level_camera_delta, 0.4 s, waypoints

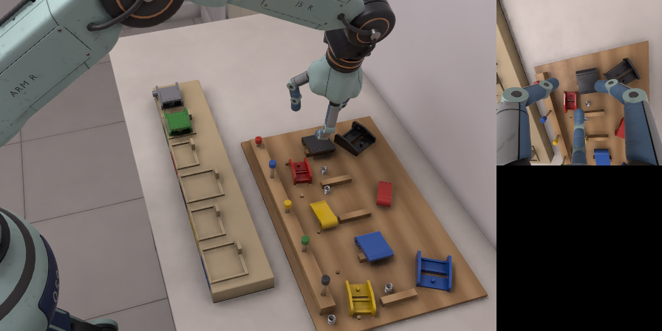R 129 691 779, -16 97 19, 88 23 -42, 61, tips 0 -44 147, 30 18 146, -31 18 146. Base. Camera 794, 0 73 69, 100 0 0

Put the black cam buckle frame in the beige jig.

R564545498499480494501t500500500i500500501m500500500 B500500500
